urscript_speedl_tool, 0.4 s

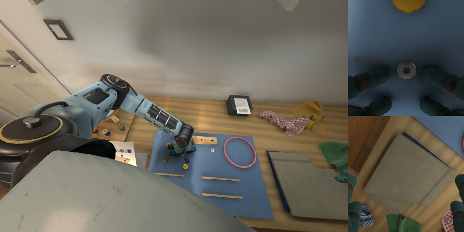R 541 426 5, 0 100 1, -52 -1 85, 112, tips 19 -66 131, 19 66 131, -19 66 131, -19 -66 131. L 40 708 225, 0 100 0, -98 0 -19, 31, tips 19 24 109, 19 -24 109, -19 -23 109, -19 23 109. Base. Head 29 57. Camera 708, 0 84 54, 100 0 0

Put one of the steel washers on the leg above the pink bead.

speedl(in_tool([0.001, 0.000, -0.001, 0.00, 0.00, 0.00]), a=5) # right
rq_move(0) # right
set_thumb([0.000, 0.000, 0.000]) # right
set_index([0.000, 0.000, 0.000]) # right
set_middle([0.000, 0.000, 0.000]) # right
set_ring([0.000, 0.000, 0.000]) # right
speedl(in_tool([-0.001, 0.000, 0.004, 0.00, 0.00, 0.00]), a=5) # left
rq_move(189) # left
set_thumb([0.000, -0.005, -0.001]) # left
set_index([0.000, 0.006, 0.002]) # left
set_middle([0.000, 0.004, 0.003]) # left
set_ring([0.000, -0.004, 0.001]) # left
set_base([0.000, 0.000, 0.000])
set_head([0.00, 0.00])
